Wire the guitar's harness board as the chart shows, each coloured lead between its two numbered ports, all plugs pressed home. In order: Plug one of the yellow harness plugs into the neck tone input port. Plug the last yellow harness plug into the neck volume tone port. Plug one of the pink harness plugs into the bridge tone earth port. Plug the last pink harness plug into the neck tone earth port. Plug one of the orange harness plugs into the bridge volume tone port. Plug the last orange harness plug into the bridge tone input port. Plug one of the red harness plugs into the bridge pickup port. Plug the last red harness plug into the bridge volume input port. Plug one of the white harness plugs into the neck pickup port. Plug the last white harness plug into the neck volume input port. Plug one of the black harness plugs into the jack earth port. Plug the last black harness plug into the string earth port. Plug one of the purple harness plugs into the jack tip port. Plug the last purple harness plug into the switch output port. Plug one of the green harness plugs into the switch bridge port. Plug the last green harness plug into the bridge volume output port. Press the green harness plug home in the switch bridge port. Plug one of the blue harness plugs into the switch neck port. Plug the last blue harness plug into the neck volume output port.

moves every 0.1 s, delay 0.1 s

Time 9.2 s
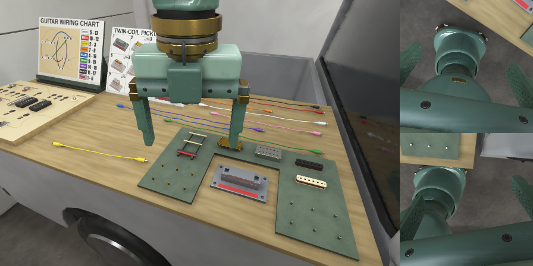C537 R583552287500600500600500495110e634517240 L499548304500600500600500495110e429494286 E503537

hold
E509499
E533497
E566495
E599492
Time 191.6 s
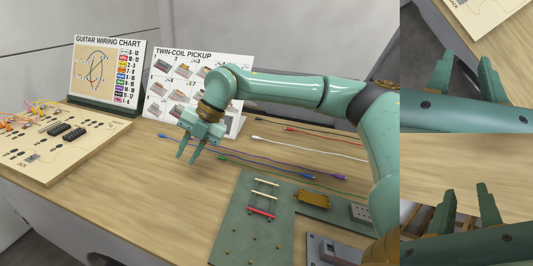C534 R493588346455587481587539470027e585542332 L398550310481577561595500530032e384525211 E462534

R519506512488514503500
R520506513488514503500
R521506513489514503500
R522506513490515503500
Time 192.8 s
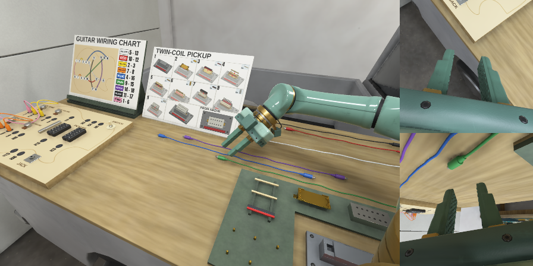C534 R524595365429569485538520410027e607547317 L398550310481577561595500530032e384525211 E462534

R535501515493517504500
R536499515494517503500
R538498515494517503500
R540496515495518503500e514499482
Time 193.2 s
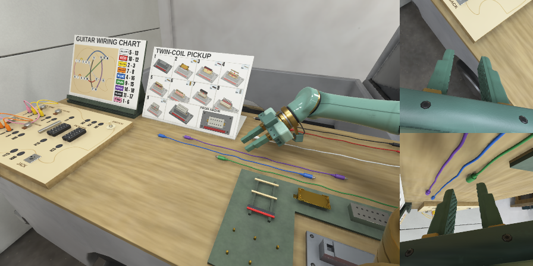C534 R540595372423564498513512402027e613545310 L398550310481577561595500530032e384525211 E462534

R541496514496518503500
R542495514496518503500
R544494513497518502500
R546493512498518502500e511500482
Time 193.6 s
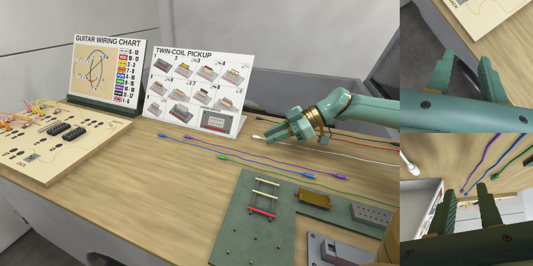C534 R558593378422560515485505401027e619544302 L399549310481577561595500530032e384525211 E462534

R547491511498518502500
R547488510498517502500
R547487509499517502500
R543488510500516502500
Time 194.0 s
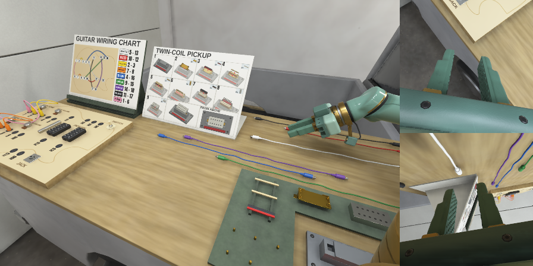C534 R578589383426559533460502408027e623543294 L398550310481577561595500530032e384525211 E462534

R537491512500514501500
R528495517500511501500
R518499522500508501500
R507503526500505500500
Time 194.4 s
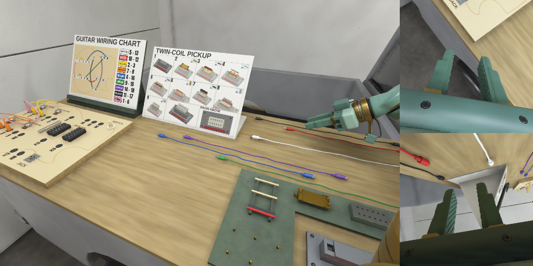C534 R593586389433557546443500418027e624542291 L398550310481577561595500530032e384525211 E462534

R499506528
R494508530
R493509529
R493509525
